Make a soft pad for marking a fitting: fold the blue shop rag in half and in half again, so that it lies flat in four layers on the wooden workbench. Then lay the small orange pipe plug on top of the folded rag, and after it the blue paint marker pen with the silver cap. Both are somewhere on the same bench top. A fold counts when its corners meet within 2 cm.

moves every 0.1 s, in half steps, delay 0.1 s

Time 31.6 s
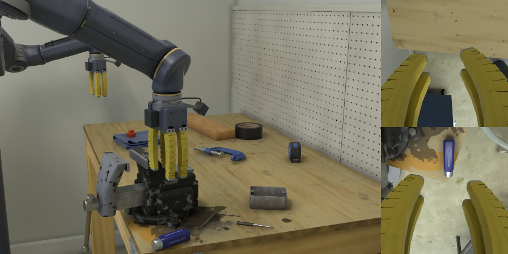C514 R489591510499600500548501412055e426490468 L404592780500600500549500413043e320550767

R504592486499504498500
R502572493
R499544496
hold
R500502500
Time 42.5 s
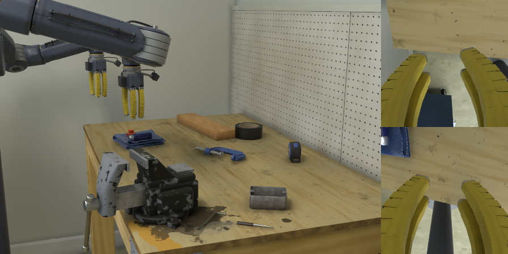C514 R452594683500600501546501411041e475527600 L404592780500600500549500413043e320550767

hold
hold
hold
hold
hold
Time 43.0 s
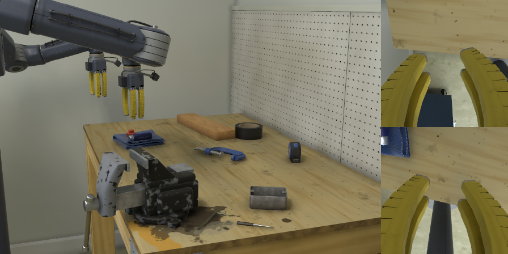C514 R452594683500600500546500411041e475527600 L404592780500600500549500413043e320550767

hold
hold
hold
hold
hold
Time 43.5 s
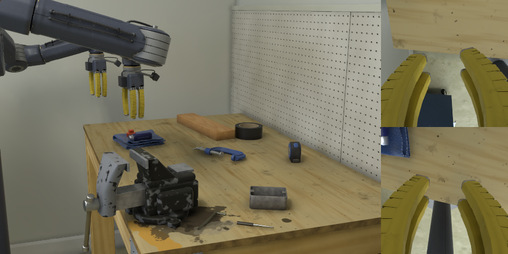C514 R452594683500600500546500411041e475527600 L404592780500600500549500413043e320550767

done
